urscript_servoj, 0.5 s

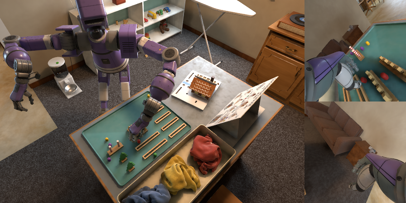R joints 138 86 -103 127 -119 79 -112, 458 -367 1001, 0 0 -100, 90 -43 0, 34, tips 15 22 125, 24 71 126, 6 71 125, -10 40 66. L joints -54 126 63 86 116 -32 -46, 597 240 880, 16 6 -99, -52 85 -3, 29, tips 15 -25 124, 24 -69 125, 6 -69 125, -10 -40 66. Torso joints 400. Base. Camera 1143 317 1816, -65 1 -76, 1 100 -1
servoj([2.4048, 1.5020, -1.7902, 2.2123, -2.0762, 1.3865, -1.9556]) # right
rq_move(166) # right
set_thumb([0.015, 0.022, 0.125]) # right
set_index([0.024, 0.071, 0.126]) # right
set_middle([0.006, 0.071, 0.125]) # right
set_ring([-0.010, 0.040, 0.066]) # right
servoj([-0.9488, 2.1911, 1.0939, 1.4985, 2.0332, -0.5568, -0.8040]) # left
rq_move(178) # left
set_thumb([0.015, -0.025, 0.124]) # left
set_index([0.024, -0.069, 0.125]) # left
set_middle([0.006, -0.069, 0.125]) # left
set_ring([-0.010, -0.040, 0.066]) # left
set_torso([0.400])
set_base([0.000, 0.000, 0.0000])

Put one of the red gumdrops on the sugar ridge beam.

rq_move(165) # right
servoj([-0.9689, 2.1961, 1.0956, 1.4900, 2.0343, -0.5390, -0.8153]) # left
set_base([0.000, 0.000, 0.0004])
